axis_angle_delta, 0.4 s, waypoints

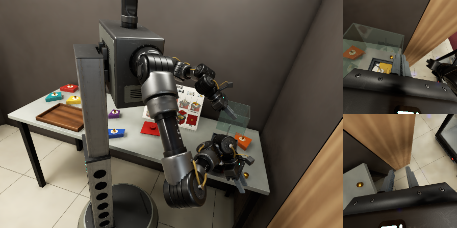R 404 -512 191, 34 -52 -78, -84 -55 0, 32. L 491 -271 375, 58 -57 -58, -70 -71 0, 3. Base. Camera -173 -840 841, 42 74 -52, 90 -42 13

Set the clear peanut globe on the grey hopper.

right position: 0.0 0.1 0.0
left position: 0.0 0.2 -7.6; rotation: -0.08 -0.75 -0.65 0.4; gripper: 0.0
base: 0.0 0.0 0.0
